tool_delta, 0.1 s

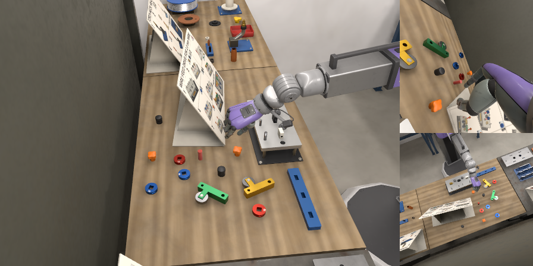R 77 716 791, -25 91 34, -91 -9 -41, 13, tips 15 25 122, 15 70 123, 6 36 86, -9 32 78, -18 32 70. Base. Camera 834, -3 67 75, 100 5 0

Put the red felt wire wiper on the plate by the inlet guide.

R499517505510505517500t500500500i500501500m500500500r500500500l500500500 B500500500
